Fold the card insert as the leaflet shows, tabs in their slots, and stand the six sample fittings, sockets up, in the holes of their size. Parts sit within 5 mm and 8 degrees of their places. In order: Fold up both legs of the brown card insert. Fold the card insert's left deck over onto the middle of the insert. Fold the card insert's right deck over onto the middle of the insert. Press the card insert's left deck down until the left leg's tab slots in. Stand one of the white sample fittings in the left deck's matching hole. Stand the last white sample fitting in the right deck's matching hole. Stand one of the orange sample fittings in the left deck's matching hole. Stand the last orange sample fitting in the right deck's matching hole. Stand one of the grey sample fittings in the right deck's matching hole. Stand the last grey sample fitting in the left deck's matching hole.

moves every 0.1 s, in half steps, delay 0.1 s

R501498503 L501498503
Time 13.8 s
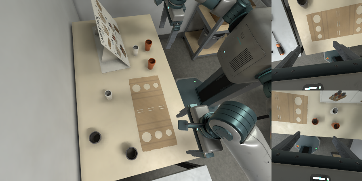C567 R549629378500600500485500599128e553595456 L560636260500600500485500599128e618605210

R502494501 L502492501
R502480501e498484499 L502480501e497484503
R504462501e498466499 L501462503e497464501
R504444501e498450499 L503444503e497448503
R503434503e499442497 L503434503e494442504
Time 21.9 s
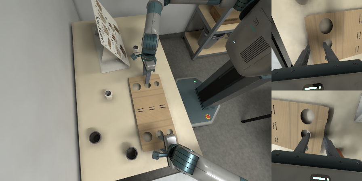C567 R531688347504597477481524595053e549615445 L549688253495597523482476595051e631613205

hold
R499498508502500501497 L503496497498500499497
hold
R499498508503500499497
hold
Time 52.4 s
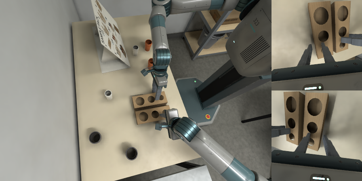C567 R544685319506594468482533593050e547619425 L552683283493594532482467593037e623615209

L502500501500500500489
hold
hold
hold
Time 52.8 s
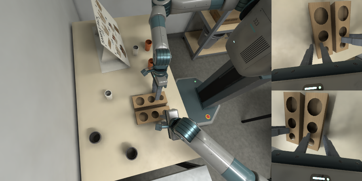C567 R544685319506594468482533593050e547619425 L552683283493594532482467593026e623615209

L502500501498500499491
hold
hold
hold
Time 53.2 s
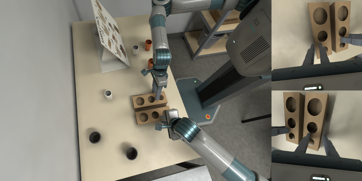C567 R544685319506594468482533593050e547619425 L552683283493594532482467593018e623615209

L501502503
L500502506
L500502511
L498500514
L498500516
L499502519
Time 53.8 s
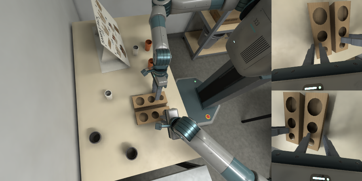C567 R544685319506595468482533593050e547619425 L552683284494595532482468593017e622615209

hold
hold
hold
hold
R503504497
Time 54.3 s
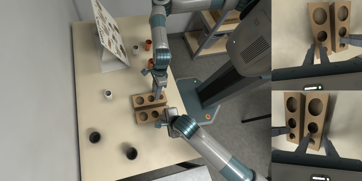C567 R544684319506595468482533593049e547619425 L552683285494595531482468593018e621616210

R503504493500500500513
R505502487
R504502484
R505498487 L500500504
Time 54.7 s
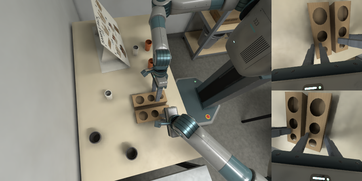C567 R545685318506595468482533593062e547619424 L552683286494595532482468593018e621616210

R504498489 L500500506
R505498487 L498500510
R506498485 L499500513
hold
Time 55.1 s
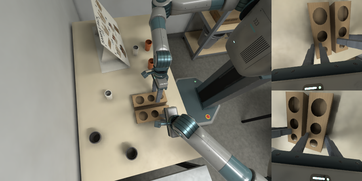C567 R545685317506595469482532593064e547619423 L552683286494595531482468593018e621616210

hold
hold
hold
L499500519
L498500521
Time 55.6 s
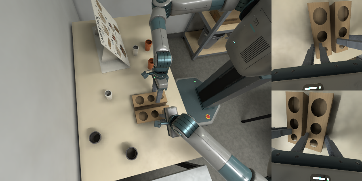C567 R545685317506595469482531593064e547619422 L552683285494595530481469593018e620616210

L499500523
L498500525
L498500527
hold
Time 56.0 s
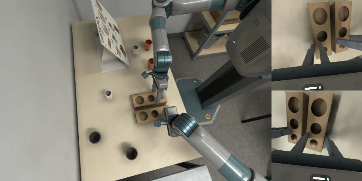C567 R545685317505595470482531593064e547619422 L552683285494595529481470593018e620616211

L498500527
hold
hold
hold
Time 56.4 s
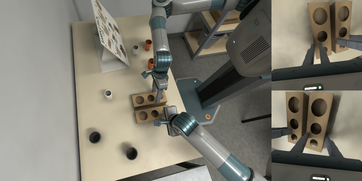C567 R545685317505595470482531593065e547619422 L551683286494596529481470594018e619616211

R506498490 L501498513
R507498494 L501496503
R506496502 L503492499
R503494514 L501488496504500501500
R494494541 L502482501494500500500
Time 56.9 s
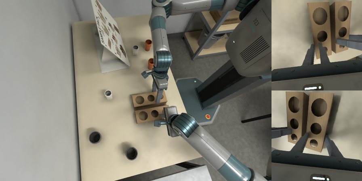C567 R545685317506595469482532593064e547619423 L551683285494595531482469593018e621616210

R489494565500500500500 L501478507484500498517
R488496566 L499482519475500497500
R492498551 L496488526470500494540e427478542
R496504526502500501500 L495496533464500492540e413484555
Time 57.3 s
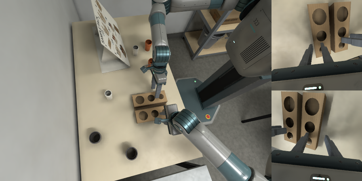C567 R544684325506595468482532593063e547619431 L551680286495597524482475595034e617614212

R500508511 L495502535464500492525e407482566
R500508504 L496502526474500496500e431492552
L498500516
L501498507494500500500
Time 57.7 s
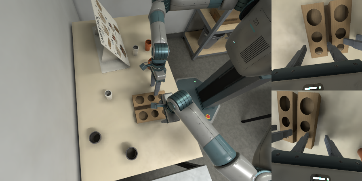C567 R543685328505595469482532593063e548619433 L550680291499600505481494598082e603611221

R501504503503500499500
hold
hold
R501504503502500501500
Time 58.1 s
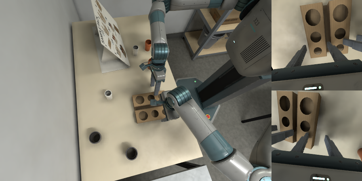C567 R543685328506595469482532593063e548619433 L550680292499600503481497598082e602611222

L502506501
L502520501
L502528501
L502524501
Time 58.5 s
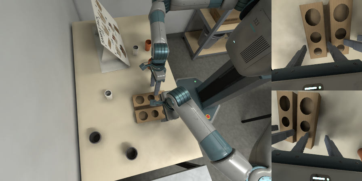C567 R543685328506595469482532593063e548619433 L550682292499600503481497598082e602611222

L502514501
L502506501
hold
hold
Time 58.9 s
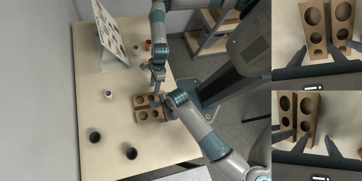C567 R543685328506595469482532593063e548619433 L550685292499600503481497598082e602613222

hold
L502498501500500500460
L501498503500500500460
L502498501500500500460
L502498501500500500490
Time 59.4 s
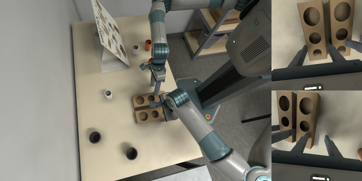C567 R543685328506595469482532593063e548619433 L550685292499600503481497598074e602613222

L502498501500500500490
L502498501500500500490
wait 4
L502498501504500501500
R501506503 L500496500506500500500
L501496498510500502500
L501496498512500503500
L503496499512500503490
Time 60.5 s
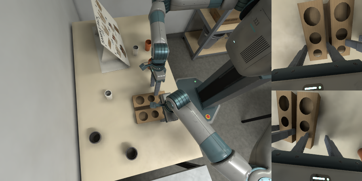C567 R543685328506595469482532593063e548619433 L550685292499600506481494598073e604614221

L501496498510500502490
L501496498510500502490
L501498498510500502500
L503498499508500501500
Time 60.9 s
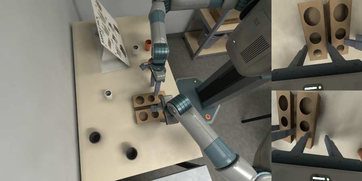C567 R543685328506595469482532593063e548619433 L550684292497599514481486597072e608614218

hold
L503500499
hold
hold
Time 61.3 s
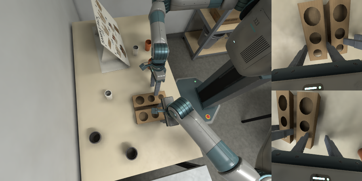C567 R543685327506595469482532593063e548619433 L550684291497599517481483597072e609615217

L500502504492500499500
L499504508484500498500
L499506513476500495500
L498508514475500497500
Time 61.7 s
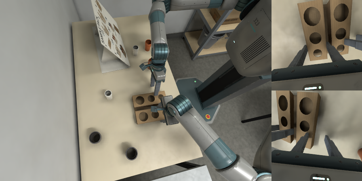C567 R543685327506595469482532593063e548619433 L550684291498599511481489598072e607614218

L501508509480500496500
L501510503486500497500
L501508496496500499500
L503506493502500501500
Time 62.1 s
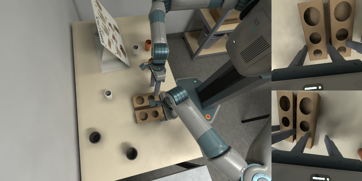C567 R543685327506595469482532593063e548619433 L550685292500600499481501598072e600613224

L503504488508500501500
L503504486510500502500
L503504488512500503500
L502504490512500503500
